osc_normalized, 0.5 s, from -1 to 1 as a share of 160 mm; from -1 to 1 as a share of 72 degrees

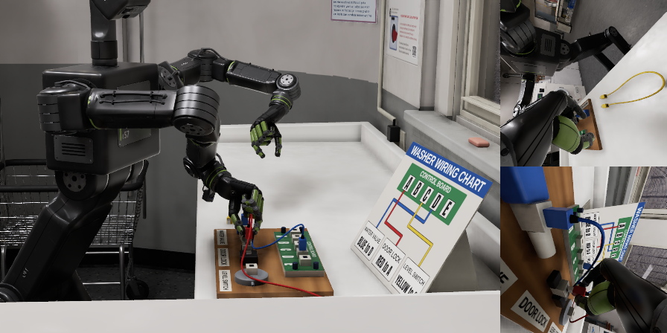R 424 -58 935, 36 -71 -61, 90 44 3, 4, tips 15 33 124, 16 58 126, 7 45 62, -10 43 56, -22 42 51. L 320 372 1023, 40 -41 -82, 72 69 0, 17, tips 15 -24 125, 15 -70 126, 7 -43 74, -10 -40 66, -22 -39 59. Base. Camera 1052 -1691 1478, -35 91 -22, 93 36 0

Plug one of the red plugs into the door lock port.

[-0.001, 0.004, -0.040, -0.002, -0.003, 0.000, 1.00, 0.012, 0.044, -0.025, 0.014, -0.052, -0.029, 0.000, 0.000, 0.000, 0.000, 0.000, 0.000, 0.000, 0.000, 0.000, -0.001, 0.002, 0.000, 0.000, 0.000, 0.000, 0.64, 0.000, 0.000, 0.000, 0.000, 0.000, 0.000, 0.000, 0.000, 0.000, 0.000, 0.000, 0.000, 0.000, 0.000, 0.000, 0.000, 0.000, 0.000]
